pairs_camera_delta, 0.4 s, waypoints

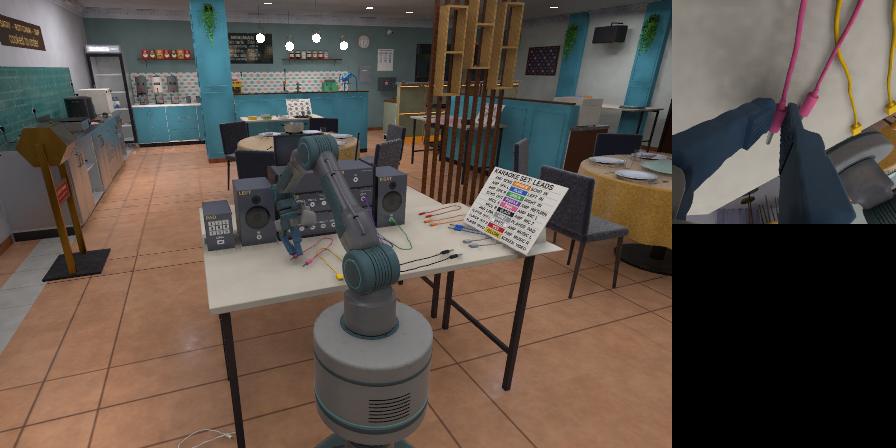R -148 114 1591, 26 96 -4, 84 -25 -49, 11. Base. Camera 1511, -1 -93 -36

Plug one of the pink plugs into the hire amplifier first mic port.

position x=+41 y=-142 z=+16 rotation rx=+10.6 ry=+12.7 rz=+21.5 grip=-11 | base forward=+0 left=+0 turn_left=+0.0
